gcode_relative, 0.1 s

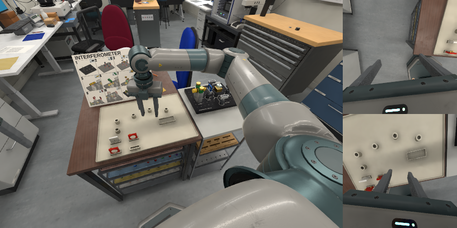R 539 -166 873, 0 0 -100, -57 -82 0, 53. L 562 331 937, 0 0 -100, -1 -100 0, 128. Camera 124 -39 1335, 58 -34 -74, -50 -86 0

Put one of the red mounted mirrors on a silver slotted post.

T1 G91 G1 X-1.1 Y20.3 Z-4.0 A-0.1 B0.0 C3.9 S52.8
